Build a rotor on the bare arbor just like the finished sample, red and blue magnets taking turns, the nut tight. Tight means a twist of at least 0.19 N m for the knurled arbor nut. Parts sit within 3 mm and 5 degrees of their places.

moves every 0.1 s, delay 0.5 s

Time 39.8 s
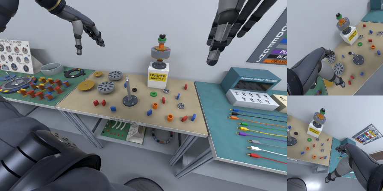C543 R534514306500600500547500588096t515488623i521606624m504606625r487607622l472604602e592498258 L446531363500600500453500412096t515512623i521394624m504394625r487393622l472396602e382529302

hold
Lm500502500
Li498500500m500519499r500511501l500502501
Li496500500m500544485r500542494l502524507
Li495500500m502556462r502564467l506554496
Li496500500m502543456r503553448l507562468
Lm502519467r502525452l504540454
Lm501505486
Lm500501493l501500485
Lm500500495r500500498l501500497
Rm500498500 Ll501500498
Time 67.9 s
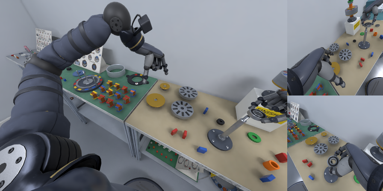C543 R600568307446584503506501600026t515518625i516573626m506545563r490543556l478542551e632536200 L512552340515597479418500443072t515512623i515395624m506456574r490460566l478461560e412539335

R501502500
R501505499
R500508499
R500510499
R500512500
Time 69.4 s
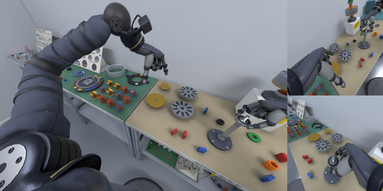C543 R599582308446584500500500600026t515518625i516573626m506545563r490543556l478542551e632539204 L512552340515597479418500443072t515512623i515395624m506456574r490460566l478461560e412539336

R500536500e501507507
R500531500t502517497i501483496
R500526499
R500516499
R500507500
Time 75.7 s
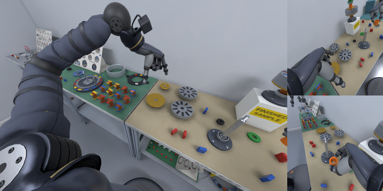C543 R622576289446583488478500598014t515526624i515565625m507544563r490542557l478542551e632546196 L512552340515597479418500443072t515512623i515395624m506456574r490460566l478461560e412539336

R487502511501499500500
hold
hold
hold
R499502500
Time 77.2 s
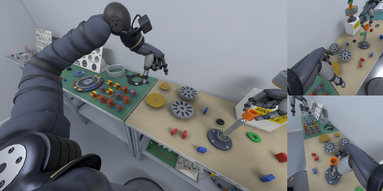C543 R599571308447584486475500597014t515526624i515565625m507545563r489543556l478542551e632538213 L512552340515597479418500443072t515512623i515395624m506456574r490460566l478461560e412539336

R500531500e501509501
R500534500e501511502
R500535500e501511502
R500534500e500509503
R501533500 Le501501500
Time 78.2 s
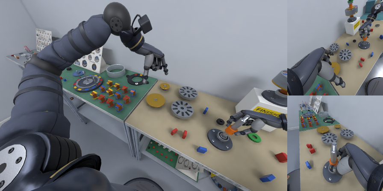C543 R599600308447584486475500597014t515526624i515565625m507545563r489543556l478542551e633546214 L512552340515597479418500443072t515512623i515395624m506456574r490460566l478461560e412539336

hold
hold
Rt500514496i502486496 L499508508499492499500t500496501i500509501
R500498500t500505499i501495499 L496518517497483497500t500488501i500517501
R500497500t500499500i500501500 L492529526496477496500t500489501i500516501
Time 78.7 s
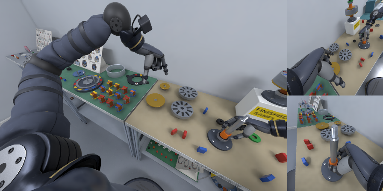C543 R599609308447584486475500597014t515526624i515565625m507545563r489543556l478542551e633550215 L512552340515597479418500443072t515512623i515395624m506456574r490460566l478461560e411539335

R501496500500500499500t500498500i500502500 L489538533497474496500t500487500i500513500
R504490502500500498500t500497500i500503500 L487544536498471496500t500488500
R509483506501501497500t500496500i500504500 L486546535498469497500t500487500i500506500
R516479517502501493500t500489500i500512500m500499505r500500503l500498504 L486549532499468498500t500498500i500502500
R519481529503502489500t500492500i500510500m500498507r500499504l500499503 L487552528500467498500t500492500i500510500m500500499r500500499l501500499e501513501
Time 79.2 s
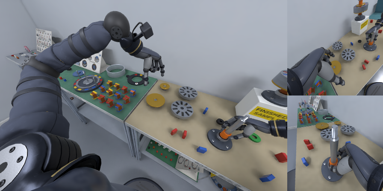C543 R599609308447584486475500597015t515525624i515566626m507545563r489543556l478542551e633550215 L512557345521596479429500430058t515505624i515407625m506456574r490460566l478461560e409541334

R510486541503502488500m500498508r500498507l501498506 L489555522501469499500t500498500i500503500m500500501r501500500e505513503
R496492547502502489500m500500506r500499504 L490556516501474500500t500496500m500500501
R480498549502503492500m500501504r500501504l500500503 L494551509500481500500t500496500i500503500m500500501
R467502548501503494500r500500502l500500502e485489547 L497543504500487499500t500499500i500499500r499500500
R459505545501502496500m500500502r500500502e482491546 L498530502501492500500t500499500r499500500
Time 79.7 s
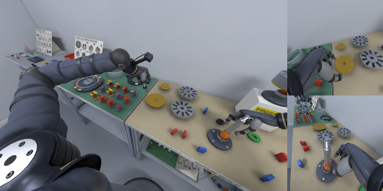C543 R604602313454588489476500597027t515517624i515575626m507544565r490542557l478541552e633547217 L505582364535593492478500402039t515491624i515418625m506456574r490460566l478461560e403550331

R456506542e479494545 L499518500
R454509539r500500501l501500501e476497544 L500508499500499500500
R453509537501502500500r500499501
R451509535500502501500
R450509533500501502500r500499501l500499501e469503538
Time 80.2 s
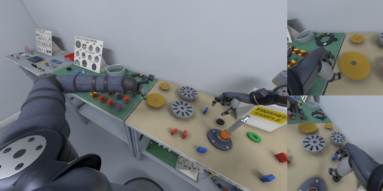C543 R597599339468595493480501598032t515514624i515579626m507544573r490541564l478540558e628541238 L502609371537593506516500401031t515485624i515423625m506456575r490460566l479461559e407558333

R449510531500501502500
R449511529500501502500
R450513528500501502500
R454513526500501502500e463513527
R464512519501501502500e470509520
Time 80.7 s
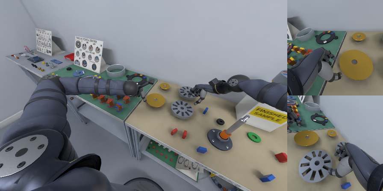C543 R571604360468594493482501598032t515514624i515579626m507543574r490540565l479540559e615540262 L502612371537593507518500402032t515485624i515421625m506456575r490460566l479461559e408560334

R476510511501501501500
R489505505
hold
hold
hold
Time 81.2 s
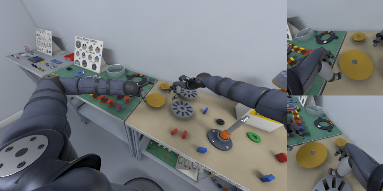C543 R545610375464593493483501599032t515514624i515579626m507543574r490540566l478539560e595546281 L502612371537593507517500402032t515485624i515421625m506456575r490460566l479461559e408560334

R500500500
hold
R500504499 L499503500
R499510499 L499509499
R498515499 L500515499
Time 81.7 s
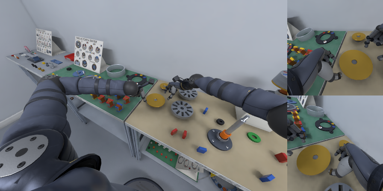C543 R540613377464593494484500599032t515514624i515579626m507543574r490540566l478539560e590548284 L502612371537593507517500402032t515485624i515421625m506456575r490460566l479461559e408560334

R498518500 L501518500
R499516500 L502516500
R499513499 L502512500
R496508499 L504508500
R492504498 L508505501
R489501497 L511502502
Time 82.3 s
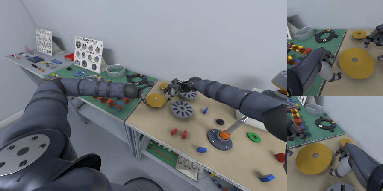C543 R540617377464593494484500599032t515514624i515579626m507543574r490540566l478539560e589550285 L501617371537593507517500402032t515485624i515421625m506456575r490460566l479461559e408561334

R487500497 L513500502
R489497498 L511496502
R493490499 L506490501
R496479498500500501500t504501501e501483499 L505479500
R498467495i502498500e505474496 L506466498501501499500t506498500
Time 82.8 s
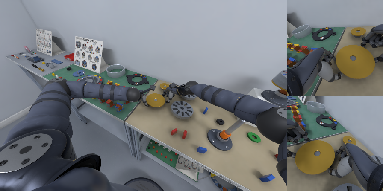C543 R537623377463593494484500599032t515514624i515579626m507543574r490540566l478539560e588554285 L504622371537593507517500402032t515485624i515421625m506456575r490460566l479461559e411564335

R503458491500501501500t505502500e510468492 L511456495501502499500t507498500
R509453487500503501500t504506499i502494499m500500499r500500499l501501499 L516451491500504500500t508498500i501502500e509480507
R515452483500504500500t504511499i502489499m500500497r500500497l501500497 L523450488500505500500t507498500e514480509
R520454479500504500500t504512499i502488499l501501497 L528453484500506499500t505494500i501506500m500500498r500500499l500500499e521482511
R524457476500504501500t504508500i502491500m500500497r500500497 L531457481500506499500t505491500i502508500m500500497r500500497l500500497e526482512
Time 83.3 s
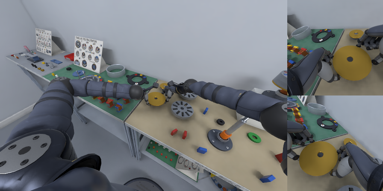C543 R535617376464593494485500599034t511513624i513581625m507543574r490540566l478539560e587550285 L507618371537593507518500402034t510487624i514420625m506456575r490460566l479461559e414564336

R527461473500505501500t504504500i502495500m500500497r500500497l501500498 L534460478500506500500i502508500m500500497
R529462473500505500500t505502500i502497500m500500497l500500498 L537462477501505500500t505493500i502506500m500500497r500500497
R530468470499504500500t505501500i502498500m500500497r500501498 L538467475501505499500t504496500i501504500m500500497r500500497l501499498
R532470469500503501500t505501500i502499500l500501499e524483463 L539470474500505499500t504498500i501503500m500500497r500499498
R533473468500502501500t505500500m500501500r500501500l500500501e523486461 L541473472500505500500i501502500l500499499
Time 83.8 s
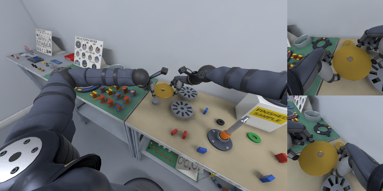C543 R545594368463593497492500600029t511517624i513578625m507543572r490540563l479539557e596529277 L516594366537593504510500401033t511486624i514420625m506456574r490460565l479461559e419554340

R534476467500502500500i502499500m500500502r500500502 L542476470500504499500t505499500m500501500r500499500
R535480466500502500500m500500503l500500502 L543478468500503499500i502501500m500500502r500500501l500500501e550482500
R535483465500501500500t505500501r500500502 L543482467i502502500r500500502e551482497
R535485465t505501501m500500502r500500502l501500502 L543485466501502499500t505496501i502504500r500500501e551486494
R536488464t505503501i502497501r500500501l501500501 L542489465t506494500i502506500m500500499r500499500e552489490
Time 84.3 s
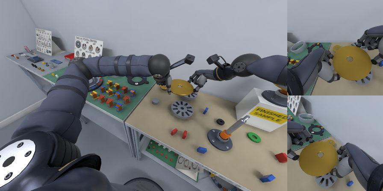C543 R563577353463593500501500600031t511515624i514580625m507543568r490541560l479540555e609517258 L535577353537593501502500400033t510486624i514420625m506456569r490460561l479460555e437547345

R535491464t505504500i502495500m500500499r500500499l501500500 L542492463500500499500m500500498r500499498l500500499e552487486
R534496464500498500500t505505500i502494500m500500498l500500498 L542496462500499499500m500500497l500500498e550479481
R534499464500497500500t505506500i502493500m500500497r500500497 L541499461500498499500t506496500i502504500e550481477
R532503465499496500500t505505500i502495500m500500497l500500498 L538503461500497499500i502503500e549489475
R528507468499495500500r500501498l500501498 L535507463500497499500t505497501i501502500m500500501l501500501e543484472
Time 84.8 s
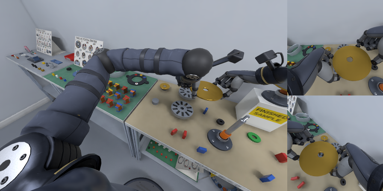C543 R584569335463593502505500600033t510514624i514581625m507543571r490541563l479540557e621516235 L557569336537593500498501400034t509487624i514420625m506456570r490460562l479460556e463539345

R522509474500496500500t505503500i502496500 L529508470500497499500t505498501m500500502r500500501e533478472
R514509480i501497500m500500501r500501500l501500500 L521508478e523486479
R505506487500498500500t505502500i501498500r500500501l501499501 L512505487t506496500i502504500l500500501e515495487
R498502495m500500502r500500502l501499502 L505501495t506495500
R495499500 Li502505500m500500499
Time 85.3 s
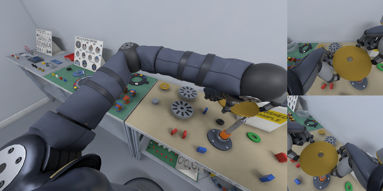C543 R605570316463593500501500600032t510515624i514580625m507543568r490541561l479540555e629525214 L577570316537593501502500400033t510486624i514420625m506456567r490459560l478460554e489531335

Rt505504500i502496500r500500501l500500501 Lr500500499l500500499
Rt505505500i502495500 Li502504500
R496498498m500500499r500500499l500500499 L502498499
R496499497 L501498498500500500500t506497500
R495500498500500501500i502496500 L501499498
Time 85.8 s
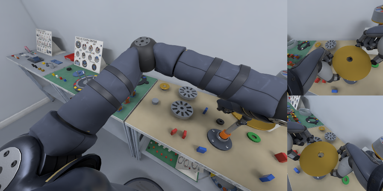C543 R612574309463593499498500600033t510514624i513580625m507543569r490541561l479540556e630531206 L584574308537593502504500400033t509486624i513420625m506456569r490459561l479460556e500525326

R495501498t505503500 L501501498500500500500i502503500m500500501r500500501l500500501
R495504498499499501500i502497501 L501504498
R495508498t506502501m500500501 L501507498500500500500
R496510499i502497500r500500501l500500501 L501509499i502504500
R496511499 L501511499t505496500
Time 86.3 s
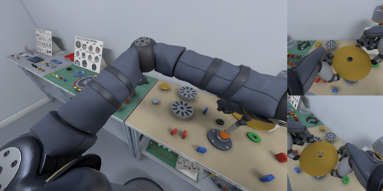C543 R612574308463593499499500600032t510515624i513580625m507543569r490541561l479540555e631531205 L584574308537593502504500400033t510486624i513420625m506456568r490459561l478460555e500526326

R496512499t505504500i502495500 L501512499m500500499r500500499l501500499
R496513500i502496500 L502512500
R496515500r500500499l500500499 L502514500
R496519499m500500499 L502518500e503517503
R496523500i502497500 L502523500e504525504
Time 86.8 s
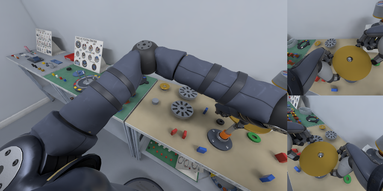C543 R612579308461592498498501600033t510514624i513580625m507543569r490541562l479540556e631533205 L584579307536593501504500400033t510486624i514420625m506456569r490459562l478460556e501528326

R496526500t505503500 L502526500e505531503
R496528500m500500501 L501527500e503532503
R496529500l501500501 L502528499e501534503
R496527500e501504502 L502526499e501536501
R496524499i501496500e502511502 L502524499e501534500
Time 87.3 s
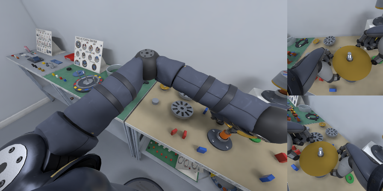C543 R612589308462592498498501600032t510514624i514580625m507543569r490541561l478540555e632536205 L584588307536593501504500400033t510486624i514420625m506456568r490459561l479460555e502534327

R496519499t505504500m500500499e502512502 L502519500e499526500
R497514499l500500499e501507502 L502513500
R496507500i502496500e500501502 L502507500
R496504500 L502503499
hold
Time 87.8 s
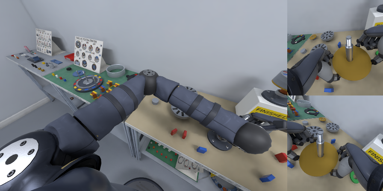C543 R611604308462592498498501600033t510514624i514580625m507543570r490541561l479540556e632540207 L584604307536593501504500400033t510486624i514420625m506456568r490459561l479460555e503552329

Rt505503500i502497500 L502500500
L502500500
Rm500500501l500500501
R496500500t504503501r500500501
Ll500500501
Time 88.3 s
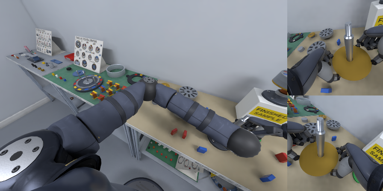C543 R612610308462592498498501600032t510515624i514580625m507543569r490541561l479540555e633543208 L584609307536593502504500400033t510486623i514420625m506456568r490459561l479460555e503559329

Re501509497 Lm500500501r500500501
Ri501496500m500500499r499500499e501513496 Li501503500
Rl500500499e501514496
Re501515496
hold
Re501507498 Lt505498501
Ri502497500
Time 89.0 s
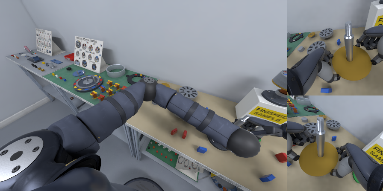C543 R612610308462592498498501600033t510514624i514580625m507543570r490541562l479540556e633545208 L584610307536593502504500400033t510486623i514420625m506456568r490459561l479460555e503560328

hold
Rm500500501r500500501
Rl501500501 Lt505496500
R497500500 L501499500i502504500
R502499500t505500500i501500501m500500501r500500501 L497499500t504499500i501501500m500500501r500500501l500500501
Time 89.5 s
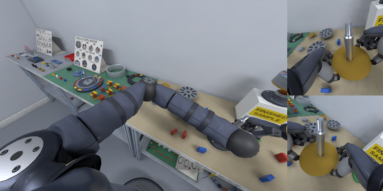C543 R612610308462592498498501600032t510514624i514580625m507543569r490541561l478540555e633551207 L584610307536593502504500400033t510486624i514420625m506456569r490459562l479460556e503560329

R507499500t505495500i501505501m500500503r500500502l500500502 L492499500t504505501i501495501m500500503r500500502l500500502
R511500500t503491500i500509500m500500504 L487499500t503509500i501491500m500500505r500502503
R513499500t501491500m500500504r500500502 L484499501500501500500t501509500i500491500r500501503l500500502
R509490502501501499500i500505500r500500502l500500502 L483498509500506500500
R503478505500503498500r500500502 L481496519500511499500t500503500l500500501
R497463513500508496500 L474494533500515499500e449490528
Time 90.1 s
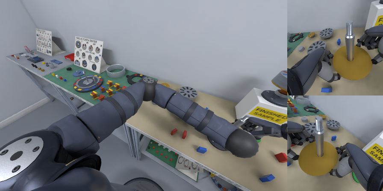C543 R612610308461592498498501600033t513514624i515580625m507543570r490541562l479540556e633552207 L583610307536593501504500400032t513486624i515421625m506456570r490459562l479460556e503560329

R492453523499514493500 L468494544500517498500r500500501l500501501e433486530
R482456533498519492500e498471525 L466495550499518498500
R471466540499523492500 L467497552499518499500
R460484541499523494500 L468499554500517500500l501500500
R453502538500521498500 L469502554500517500500
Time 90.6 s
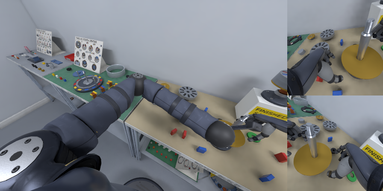C543 R617604310463593500502501600047t515505624i515589626m507543574r490541565l478539559e633551207 L574609313537593497492500400047t515496624i515411625m506456574r490460565l478460559e492559336

R450518530501517502500e488492548 L472504553500517501500e450494499
R449529522502514504500e487502545 L475505551501516501500e463493496
R451537515504511506500e489513538 L481505541501513501500e476495497
R457540510504509506500 L486505530501510501500e486497498
R470534505503507505500 L493503516501506500500
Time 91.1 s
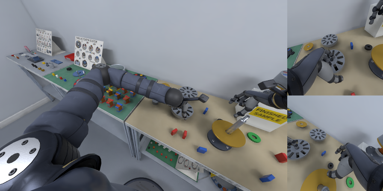C543 R603587329477597509538501592047t515504624i515589626m507543574r490541566l478540559e632537222 L556607340536592485460500408047t515496624i515411625m506456574r490460566l479461559e455554347

R482525501503506503500
R492514499502505502500 L500500500
hold
R500500500500500500500
hold
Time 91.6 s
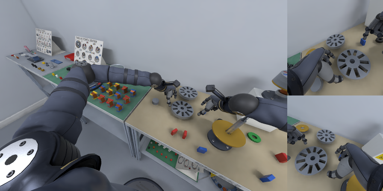C543 R577605339472594519558501582047t515504624i515589626m507543574r490541566l478540559e625540246 L545610362529593477439500421047t515496624i515411625m506456574r490460566l479461559e437552345

Lt500501500i506499500
hold
hold
Li502500500
hold
hold
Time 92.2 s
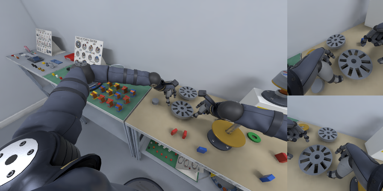C543 R574610340471593522562500579047t515504624i515589626m507543574r490541566l478540559e624545250 L545610363529593477438500421047t515496624i515411625m506456574r490460566l479461559e436552345

hold
hold
hold
hold
Rt500498500i506500500
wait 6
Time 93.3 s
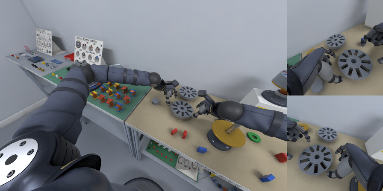C543 R574610340471593522562500579047t515504624i516589626m507543574r490541566l478540559e624545250 L545610363529593478438500421048t515497624i521410625m506456574r490460566l479461559e436552345

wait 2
R500507500 L501505499
R500513501 L502512498
R499516502 L502516499
R499516501 L501515499
R497512502 L503511498
R495507503 L505507496
R492502505 L508502494
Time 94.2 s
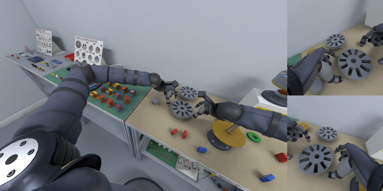C543 R574612340471593522562500579048t515503624i521589626m507543574r490541566l478540559e624546250 L545611363529593478438501421048t515497624i521410625m506456574r490460566l479461559e437552346

R490500507e494498510 L509501492
R488500508e493497513 L510500491e511499502
R486500509t501502500i503497500 L512500489t502500500i502504501
R486499508t506505501i505493500 L512500488t507498501i505507502
R487500506t512509502i505489501 L510500488t512495501i505509502
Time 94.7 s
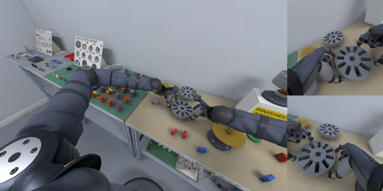C543 R573618341471593522562500579049t515503624i521589626m507543574r490541566l478540559e623551252 L547618361529593477439500421048t515497624i521410625m506456574r490460566l479461559e439556346

Rt515514502i505487501 L509500489t514490502i505512501
Rt518518502 Lt517485502i505513501
Rt521523502 Lt519480502
R489499504
hold
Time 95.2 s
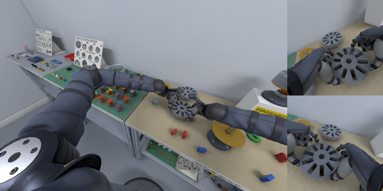C543 R570618345472593522563501578055t505499623i518596624m507543574r490541566l478540559e620550257 L550618360529593479440500420056t506501623i518404625m506456574r490460566l479461559e442556346

R488499506 L510501489
R487498507t514502501 L512499489
R488493507t520505501 L512494489t512497501
R488485506t523508501 L511485489t520494501
R488469503t525514501 L511470487t523491501
R490453500t525519500e500475497 L511455484t525484501
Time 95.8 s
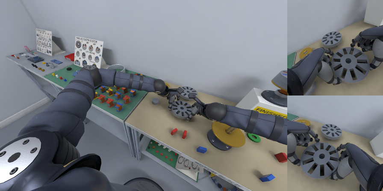C543 R570618345472594521563501578054t505501623i518597624m507543574r490541566l478540559e620550258 L550618360528594479440500420055t506499623i518403624m506456574r490460566l479461559e443556347

R492443493t526524499e502468491 L514446478t526479500
R496439489 L518442473t526475500e511472500
R501442484 L522444467e518469499
R505446479 L526447463
R509451475502498501500 L529452458499501498500
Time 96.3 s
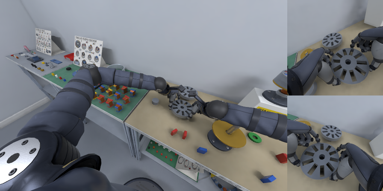C543 R569614344472594521563501578056t504499623i518596624m507543574r490541566l478540559e619547255 L550613359528594478440499420057t504502623i518403624m506456574r490460566l479461559e442553345

R513455471 L533456454
R517461468 L536462451
R520467466e510496454 L539468450e543477492
R524474465e508501451 L541474449499502498500e547478489
R526479464502499501500e506508450 L542479449499503498500e549483486
